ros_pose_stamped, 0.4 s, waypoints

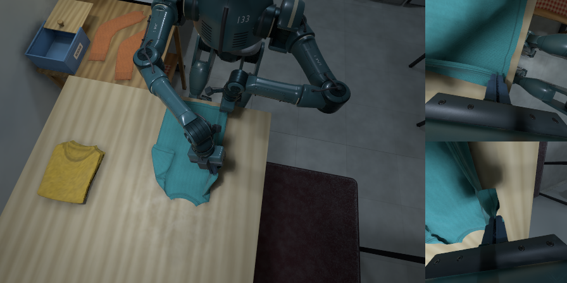R 606 103 113, 25 33 -91, -8 94 32, 3. L 329 68 51, 2 -16 -99, -100 -9 0, 2. Base. Camera 774 118 884, -33 -6 -94, -28 96 4
right_pose: {position: {x: 0.6061, y: 0.1031, z: 0.1134}, orientation: {x: -0.019, y: 0.977, z: 0.168, w: 0.131}}
right_gripper: {position: 0.0027}
left_pose: {position: {x: 0.3289, y: 0.0676, z: 0.0508}, orientation: {x: 0.735, y: -0.673, z: 0.061, w: 0.055}}
left_gripper: {position: 0.0023}
base: {forward: 0.0000, left: 0.0000, turn_left: 0.000}

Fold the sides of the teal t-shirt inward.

right_pose: {position: {x: 0.6107, y: 0.0699, z: 0.1002}, orientation: {x: -0.015, y: 0.969, z: 0.216, w: 0.121}}
right_gripper: {position: 0.0000}
left_pose: {position: {x: 0.3295, y: 0.0578, z: 0.0472}, orientation: {x: 0.735, y: -0.674, z: 0.056, w: 0.051}}
left_gripper: {position: 0.0000}
